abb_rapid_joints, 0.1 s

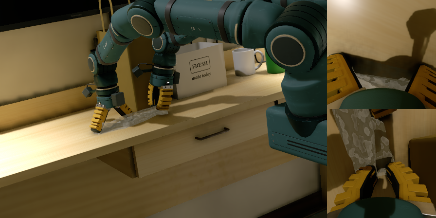R joints -37 90 -42 37 39 58 102, 694 180 27, 13 22 -97, 99 2 14, 18. L joints 20 66 10 53 -34 60 14, 697 340 1, 0 0 -100, 23 -97 0, 87. Torso joints 21. Camera -754 952 444, 85 -46 -26, -50 -85 -14
T_ROB_R: MoveAbsJ [-36.8,90.3,-42.4,36.8,39.2,57.7,101.6], vmax, fine, tool0;
T_ROB_R: g_MoveTo 17.7;
T_ROB_L: MoveAbsJ [19.7,66.1,10.3,52.7,-33.6,60.3,13.8], vmax, fine, tool0;
T_ROB_L: g_MoveTo 87.2;
Set_torso [21.5];

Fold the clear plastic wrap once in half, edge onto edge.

T_ROB_R: MoveAbsJ [-36.7,90.3,-43.2,35.1,38.4,60.0,102.8], vmax, fine, tool0;
T_ROB_R: g_MoveTo 16.0;
T_ROB_L: MoveAbsJ [19.5,64.9,10.3,53.8,-33.4,60.5,14.0], vmax, fine, tool0;
